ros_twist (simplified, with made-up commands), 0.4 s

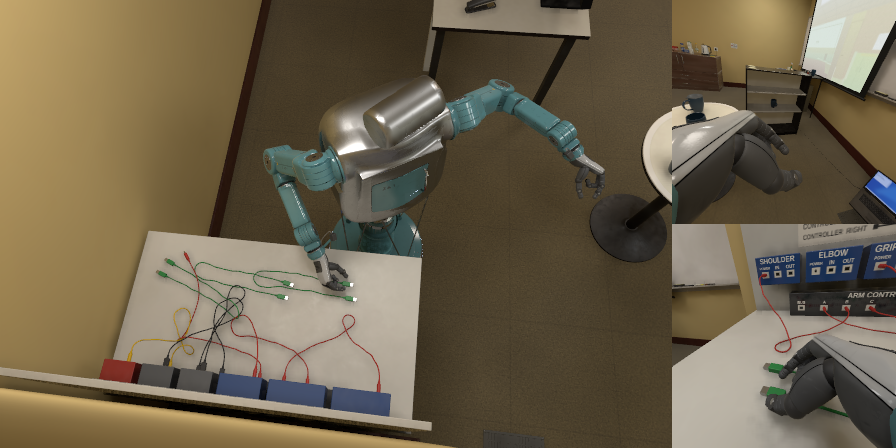R 280 -275 31, 41 58 -71, 82 -58 0, 17, tips 15 25 124, 15 69 125, 6 44 74. L 391 559 232, 69 -32 -64, -42 -91 0, 17, tips 15 -25 124, 15 -69 125, 6 -43 74. Base. Camera 755 -426 1781, -36 11 -92, 39 92 -4

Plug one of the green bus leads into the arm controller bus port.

right_twist: {linear: {x: 0.001, y: 0.001, z: -0.051}, angular: {x: 0.00, y: 0.00, z: 0.00}}
right_gripper: {position: 0.017}
right_thumb: {thumb_x: 0.000, thumb_y: 0.000, thumb_z: 0.000}
right_index: {index_x: 0.000, index_y: 0.000, index_z: 0.000}
right_middle: {middle_x: 0.000, middle_y: 0.000, middle_z: 0.000}
left_twist: {linear: {x: 0.000, y: 0.000, z: 0.000}, angular: {x: 0.00, y: 0.00, z: 0.00}}
left_gripper: {position: 0.017}
left_thumb: {thumb_x: 0.000, thumb_y: 0.000, thumb_z: 0.000}
left_index: {index_x: 0.000, index_y: 0.000, index_z: 0.000}
left_middle: {middle_x: 0.000, middle_y: 0.000, middle_z: 0.000}
cmd_vel: {linear: {x: 0.000, y: 0.000}, angular: {z: 0.000}}
